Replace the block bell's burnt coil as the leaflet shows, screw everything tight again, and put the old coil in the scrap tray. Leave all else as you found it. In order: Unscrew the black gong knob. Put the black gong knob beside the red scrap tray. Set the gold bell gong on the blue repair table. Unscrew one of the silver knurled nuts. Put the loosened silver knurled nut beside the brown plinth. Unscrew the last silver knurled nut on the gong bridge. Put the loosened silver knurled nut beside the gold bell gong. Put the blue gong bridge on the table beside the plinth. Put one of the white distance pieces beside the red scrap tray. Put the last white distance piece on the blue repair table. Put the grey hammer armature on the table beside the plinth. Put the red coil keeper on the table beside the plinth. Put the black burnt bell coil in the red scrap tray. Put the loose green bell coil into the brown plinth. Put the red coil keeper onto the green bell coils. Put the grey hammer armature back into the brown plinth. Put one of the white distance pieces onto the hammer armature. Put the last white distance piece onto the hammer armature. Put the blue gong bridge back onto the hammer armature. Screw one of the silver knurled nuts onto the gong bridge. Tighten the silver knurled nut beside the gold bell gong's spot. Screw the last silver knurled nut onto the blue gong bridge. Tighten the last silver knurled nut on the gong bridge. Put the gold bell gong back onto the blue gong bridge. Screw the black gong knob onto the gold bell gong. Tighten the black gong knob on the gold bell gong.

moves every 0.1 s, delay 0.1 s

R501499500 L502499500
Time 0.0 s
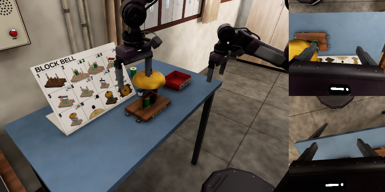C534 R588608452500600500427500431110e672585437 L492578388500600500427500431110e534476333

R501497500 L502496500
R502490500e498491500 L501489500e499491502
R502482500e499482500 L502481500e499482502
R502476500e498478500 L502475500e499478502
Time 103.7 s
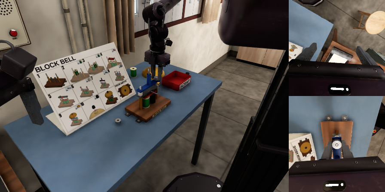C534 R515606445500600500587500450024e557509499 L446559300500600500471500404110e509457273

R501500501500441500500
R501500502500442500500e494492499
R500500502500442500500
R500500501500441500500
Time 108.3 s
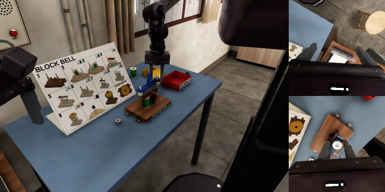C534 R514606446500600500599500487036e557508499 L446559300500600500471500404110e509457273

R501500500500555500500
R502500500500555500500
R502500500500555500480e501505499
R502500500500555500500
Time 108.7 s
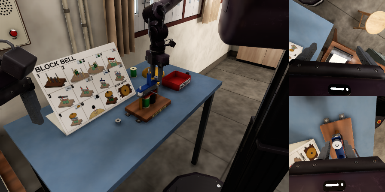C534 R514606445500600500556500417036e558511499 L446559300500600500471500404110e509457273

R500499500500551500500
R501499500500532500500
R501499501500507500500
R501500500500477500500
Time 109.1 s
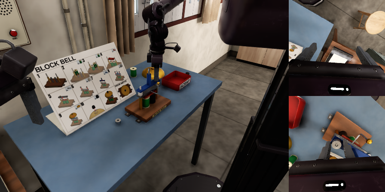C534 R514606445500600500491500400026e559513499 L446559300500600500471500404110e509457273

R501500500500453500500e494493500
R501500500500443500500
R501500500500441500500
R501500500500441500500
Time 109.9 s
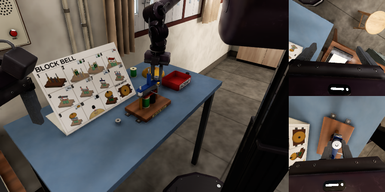C534 R515606445500600500598500482025e556508499 L446559300500600500471500404110e509457273

R500500501500441500500e493492499
R500500501500441500500
R500500501500441500500
R500500501500442500500
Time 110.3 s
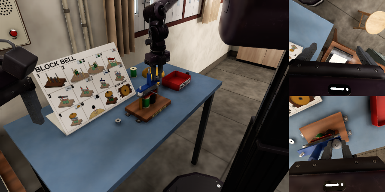C534 R515606445500600500576500565025e554505499 L446559300500600500471500404110e509457273

R500499500500441500500e493492498
R500499500500441500500
R500499500500441501500e492489497
R500500500500442501500
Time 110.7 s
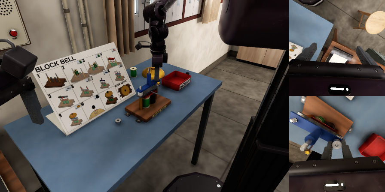C534 R515606446501600500496500600025e552501499 L446559300500600500471500404110e509457273

R500500500500442500500
R500500499500441500500
R500500499499441500500
R500500499499441500500e492489497
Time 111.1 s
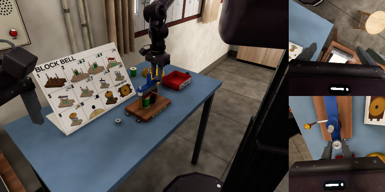C534 R515606446500600501420500560025e550497498 L446559300500600500471500404110e509456273

R500500499500441500500
R501500499500441500500
R501499499499445500514
R501499499499461500511
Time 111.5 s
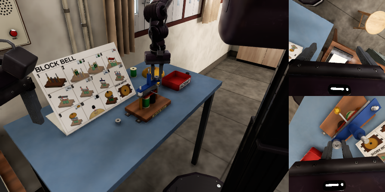C534 R515606446500600501403500475024e547493497 L446559300500600500471500404110e509457273

R501500499500480500500
R501500499500492500500
hold
R502499501
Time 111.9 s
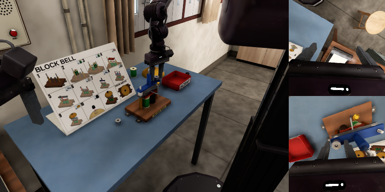C534 R514606445500600500420500440038e546491496 L446559300500600500471500404110e509457273

hold
hold
hold
R501500501500523500500
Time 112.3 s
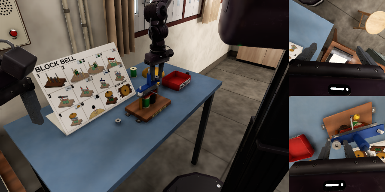C534 R514606445500600500420500440035e546491496 L446559300500600500471500404110e509457273

R501500501500547500500e504507503
R502500501500555500500
R501499501500555500500
R501500501500555500500
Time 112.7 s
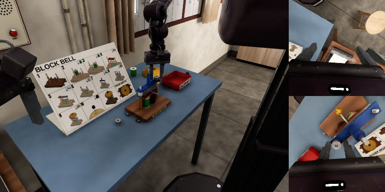C534 R514606446500600500400500492035e548494497 L446559300500600500471500404110e509456273

R501500500500554500500e503508501
R501500500500555500500
R501499501500555500500
R502500500500555500500
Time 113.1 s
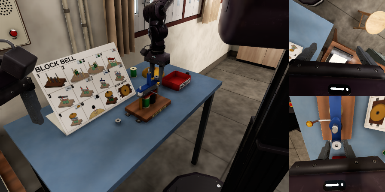C534 R514606446500600500427501569035e550498498 L446559300500600500471500404110e509456273

R502500500501555501500e501507499
R501500501501555500500
R501500500500555500500
R501500500500555500500
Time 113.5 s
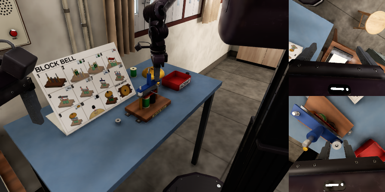C534 R515606446500600500502500600035e553501499 L446559300500600500471500404110e509457273

R501499500500555500500
R501499501500555500500e502505500
R501500501500555501500
R501500500500555500500
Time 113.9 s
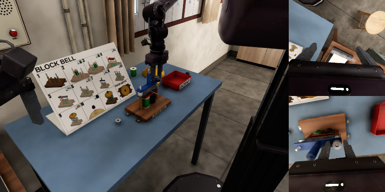C534 R515606446500600500576500565035e555505499 L446559300500600500471500404110e509457273

R502500500500554500500
R502500501500555500500e501506498
R502499500500555500500
R501499500500555500500
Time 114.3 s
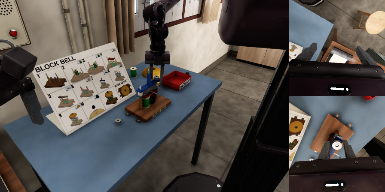C534 R515606446500600500599500487035e557508499 L446559300500600500471500404110e509457273

R501500500500555500500e500504499
R501500500500555500500
R501500500500555500480
R501500501500555500500
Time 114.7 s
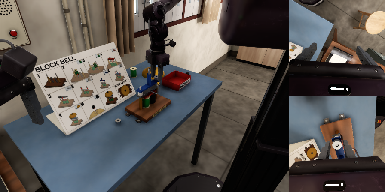C534 R514606445500600500556500417035e558510499 L446559300500600500471500404110e509457273

R502499501500551500500
R502499500500531500500
R501499501500507500500
R501499500500477500500e496496500
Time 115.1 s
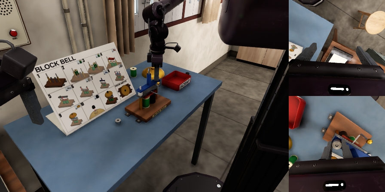C534 R514606446500600500491500400025e559513499 L446559300500600500471500404110e509457273

R501499500500453500500
R501499500500443500500
R501499501500441500500e494492500
R501499501500441500500
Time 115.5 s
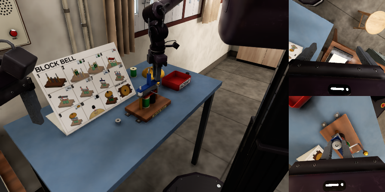C534 R515606445500600500547500412025e558511499 L446559300500600500471500404110e509457273

R501499501500441500500
R501499501500441500500
R501499501500441500500e493492499
R501499501500441500500
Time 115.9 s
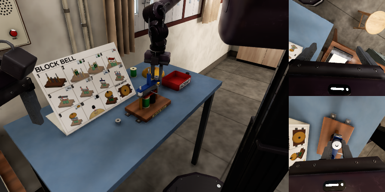C534 R515606445500600500598500481025e557508499 L446559300500600500471500404110e509457273

R501499501500442500500
R500499501500442500500
R500499501500441500500e493491499
R500499501500441500500
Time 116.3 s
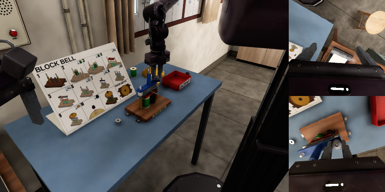C534 R515606446500600500576500565025e555505499 L446559300500600500471500404110e509457273

R500499501500441500500
R500499501500442500500
R500499501500441500500e492489498
R500499500500441500500
